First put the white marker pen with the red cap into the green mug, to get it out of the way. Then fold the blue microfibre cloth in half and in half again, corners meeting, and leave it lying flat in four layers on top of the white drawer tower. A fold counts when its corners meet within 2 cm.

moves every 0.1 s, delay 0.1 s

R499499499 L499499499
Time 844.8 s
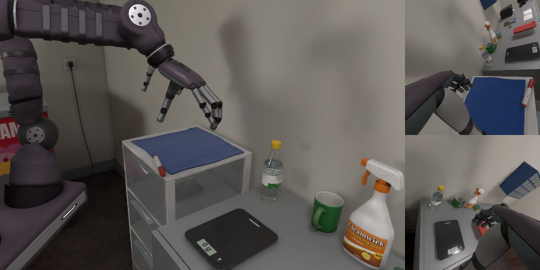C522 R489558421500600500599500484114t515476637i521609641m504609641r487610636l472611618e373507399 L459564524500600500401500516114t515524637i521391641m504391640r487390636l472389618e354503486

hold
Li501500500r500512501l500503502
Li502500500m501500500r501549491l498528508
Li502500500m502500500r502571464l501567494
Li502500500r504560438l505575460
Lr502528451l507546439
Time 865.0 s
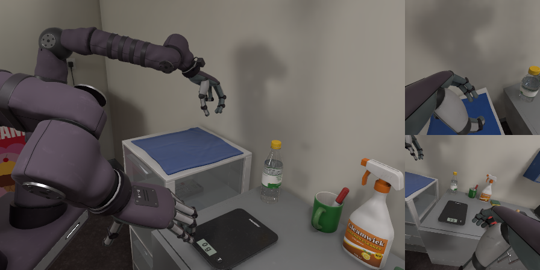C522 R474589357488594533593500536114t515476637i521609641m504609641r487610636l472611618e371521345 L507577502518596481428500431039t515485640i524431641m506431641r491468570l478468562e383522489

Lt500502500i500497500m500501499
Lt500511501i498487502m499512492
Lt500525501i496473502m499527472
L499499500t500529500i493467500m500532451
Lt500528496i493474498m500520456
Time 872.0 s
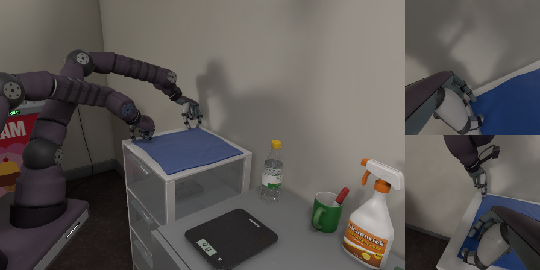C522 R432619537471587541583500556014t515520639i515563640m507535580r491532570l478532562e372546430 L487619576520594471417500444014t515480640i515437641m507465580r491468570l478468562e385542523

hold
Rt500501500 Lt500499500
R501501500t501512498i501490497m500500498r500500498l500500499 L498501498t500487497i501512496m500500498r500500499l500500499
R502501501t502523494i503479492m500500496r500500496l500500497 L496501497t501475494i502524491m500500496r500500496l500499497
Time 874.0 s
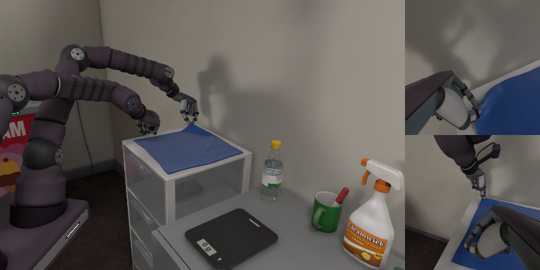C522 R437612538472587541583500556000t515537641i515548643m507535580r491532570l478532563e374547431 L485612571520594472417500444000t516466639i516451639m507463566r491464557l477465552e383536517

R514467478t505541479i508462474 L514466478
R517468474t500500499i499498499m500500496r500501497l500501497 L517467474
R517473474m500500501r500500501l500501500 L516472475
R512479480i500498499r500500502l500500502 L513478480t503465484
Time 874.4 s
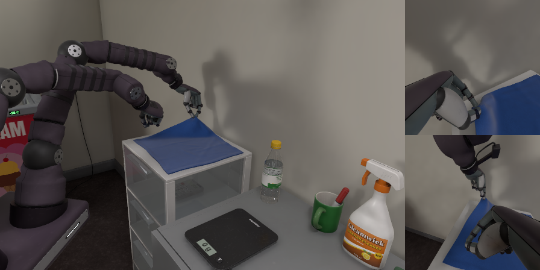C522 R442602532472586541583500556000t514539641i515547642m507535576r491532566l478532560e376542425 L489602565520594471417500444000t516466639i515451639m507463566r491464557l477465552e385533512

R507487488t502509497i502491496m500500503 L507487488
Rt503520493i504481490m500500499r500500499l500500499
Rt502522491i504478488m500500496r500501497l500501497
Rt503524490i505476487r500500496
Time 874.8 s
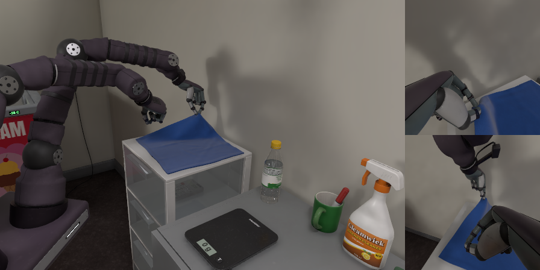C522 R445597527472586541583500556000t515537640i515547641m507536577r491532567l478532560e377539422 L492597560519594472417500444000t516466639i515451639m507463566r491464557l477465552e385531509

Rt503526489i505475486m500500496r500501496l500501497
Rm500500496r500501497l500501497
Rt503525490r500501498
Rm500501497r500501498l499501498
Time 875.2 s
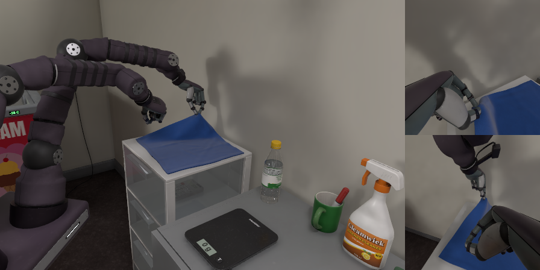C522 R445597527472587541583500556000t514538640i515547641m507536572r491534562l478534556e377539422 L493597560520594471417500444000t516466639i515451639m507463566r491464557l477465552e385531509

Rt503524490
Rt503523491i504476487
hold
Ri504476487
Ri504477487
hold
Ri504476487
Rt503524490
Rt503523491
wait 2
Ri504477487
hold
Ri504476487
Rt503524490
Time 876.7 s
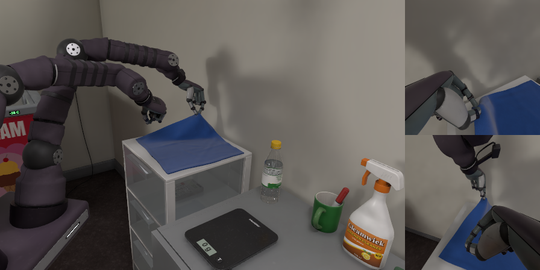C522 R445597527472587541583500556000t514538640i515547641m507537569r491535561l477534555e377539422 L493597560520594471417500444000t516466639i515451638m507463566r491464557l477465552e385531509

Rt503523491
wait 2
Ri504477487
hold
R497501501t503521492i504479489m500499501r500500501l501499501 L499499499
R494506506t502511496i502488494m499500503r500499504l501498503 L498500499
R489514513500501499500t501495499i501504498m499498508r500499507l500499505 L498501499
R484522521t501489500i500510499r500498508l500499506 L497502499
R481527526500502499500m500499506l500499505 L497502499
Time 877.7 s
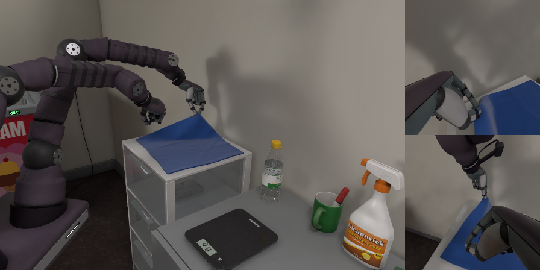C522 R444599529472587541583500556000t515537639i515548641m507536573r491534565l478533558e377540423 L492597560520594471417500444000t516466639i515451638m507463566r491464557l477465552e385531509

R481529527500502500500t500488500i499512501m500500503 L497502499
R482528524500502500500t500491500i500509501 L498502499
R487525518 L498502499
R491522511i500503500 L498501499
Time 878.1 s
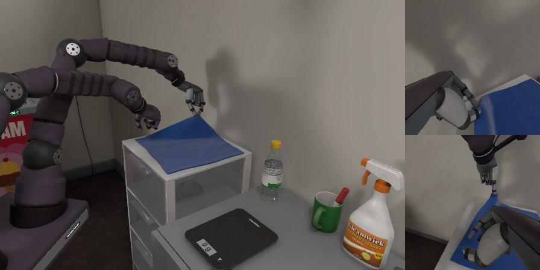C522 R438609538473587541584500554010t515523639i515561640m507535579r491532570l478532563e373546431 L492598560520594472417500444000t516466639i515451638m507463566r491464557l477465552e385531509

R495521505 L498501499
R497520501 L498501499
R498518500 L498502499
R500514499 L498501499
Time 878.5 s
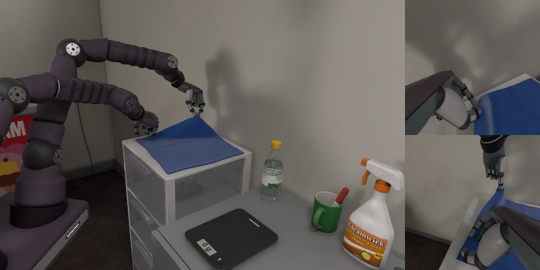C522 R436616541473587542584500554014t515520639i515564640m506535579r491532570l478532563e372550434 L492599560520594471417500444000t516466639i515451638m507463566r491464557l477465552e385531509

R499509499 L498500499
hold
hold
R500501499t500505499i500496499
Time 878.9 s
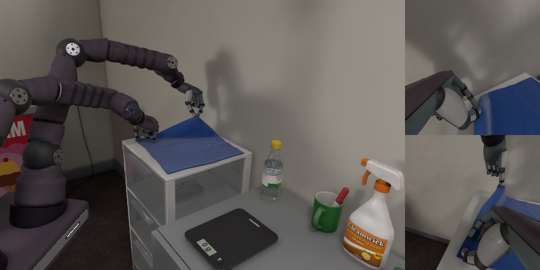C522 R436620541473587542584500554014t515520639i515564640m506535579r491532570l478532563e373550434 L491600560520594471417500444000t516466639i515451638m507463566r491464557l477465552e385531509

R501501500t501518496i502483494m500500497r500500497l500500498
R503501501t502531491i503471488m500500496r500500496l500500497
R503500502t503533488i504469485m500500496
R503500502t502525490i503477489m500500496r500500496l500501497
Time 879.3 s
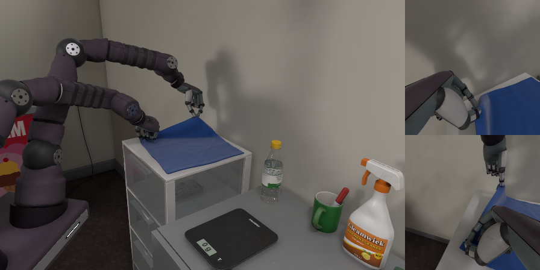C522 R436621542473587542584500554000t516539635i516546634m507535576r491532567l478532560e373551435 L491600560520594471417500444000t516466639i515451638m507463566r491464557l477465552e385531509

R503499502m500500496l500501497
R503499502t502525490i503479489m500500496r500501497l500501497
R502499501t502527489i503477488m500500496r500501497l500501497
R501500500t503528488i503476487m500500496r500501497l500501497
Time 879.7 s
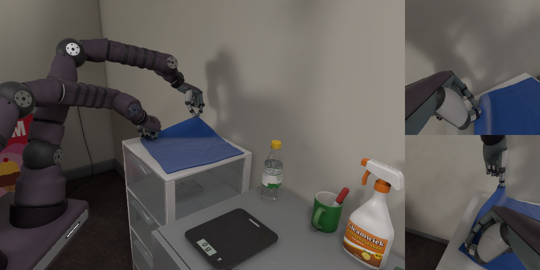C522 R438621543473587542584500554000t516538637i517546636m507535571r491533563l478533557e375552435 L491600560520594471417500444000t516466639i515451638m507463566r491464557l477465552e385531509

Rt503529487i503475486m500501497r500501497l500501497
Rt503530486i504474485m500501498r500501497l500501497
Rt503531486m500502498
R500496498r500502498l499501499
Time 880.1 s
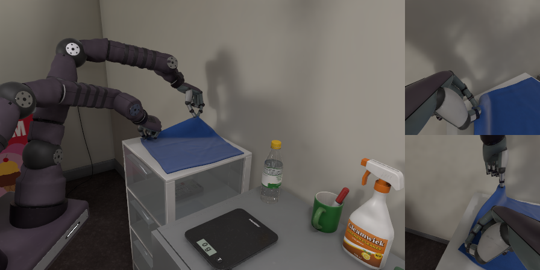C522 R438621543473587542584500554000t516537638i517545637m507536567r491534559l478534553e375553435 L491600560520594471417500444000t516466639i515451638m507463566r491464557l477465552e385531509

R502488496i505474484 L500497499
R504479492t504532485i505473484m500501499 L501496499
R506471490 L501495499e498503504
R507468487 L501495499
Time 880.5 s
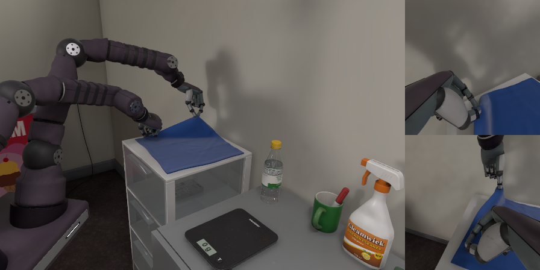C522 R439616541473587542584500554000t515538638i516546637m507537566r491536558l477535552e375551434 L491599560520594471417500444000t516466639i515451638m507463566r491464557l477465552e385531509

R509467483t500501501i499503503m500498511r500497509l501497507 L500495499
R512467478t500502501i499502503m500497515r500496512l501496510 L500495499
R515467472t500501501i499500502r500497511 L501495499
R516469471t501505499i501497499e504484483 L501495499
